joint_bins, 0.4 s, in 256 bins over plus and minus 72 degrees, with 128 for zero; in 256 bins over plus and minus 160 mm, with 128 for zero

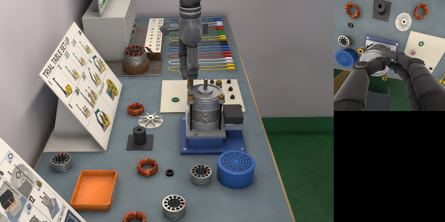R joints 129 35 -129 112 -65 24 -137, 722 -214 202, -1 1 -100, 48 -88 -1, 0, tips 0 -7 175, 15 4 177, -15 4 177. Torso joints 663. Base. Camera 383 782 727, 33 -78 -53, -93 -37 -3

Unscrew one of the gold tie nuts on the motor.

124 130 134 127 122 127 200 1 128 128 128 128 128 128 128 128 128 127 128 128 128
